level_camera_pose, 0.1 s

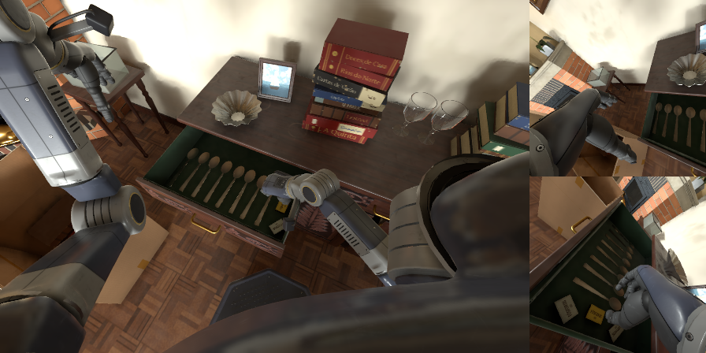R 36 663 303, 9 99 14, -88 1 48, 28, tips 15 17 124, 15 76 126, 7 44 74, -10 40 66, -21 39 59. L -327 326 380, 0 100 0, 34 0 -94, 96, tips 15 12 123, 21 -106 124, 4 -106 125, -13 -107 122, -28 -104 102. Camera 792, 0 87 50, 100 0 0
R509666326509599514412501548028t500500500i500500500m500500500r500500500l500500500 L418582345500600500534500406096t500500500i500500500m500500500r500500500l500500500

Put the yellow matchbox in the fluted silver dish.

R512667327511599512410505544028
